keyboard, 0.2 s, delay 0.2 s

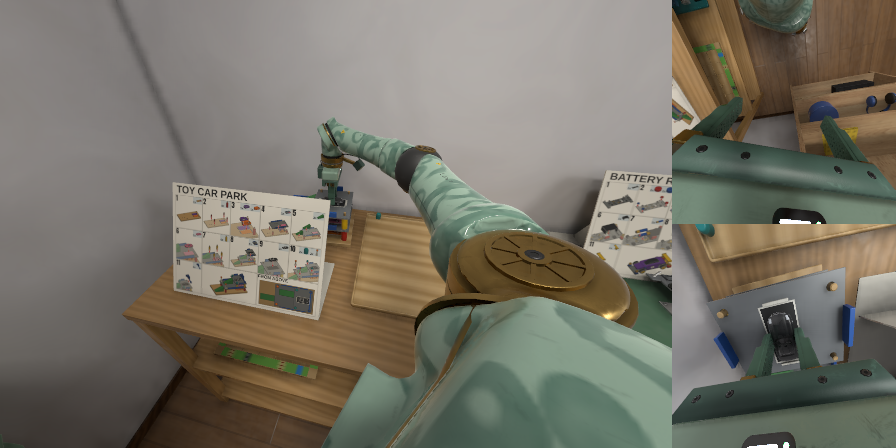R -11 404 646, 0 100 0, -15 0 -99, 30. L -320 280 -24, 1 100 0, -58 1 -81, 110. Base. Head -54 39. Camera 543, 0 62 78, 100 0 0

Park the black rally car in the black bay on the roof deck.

R> f1 z15
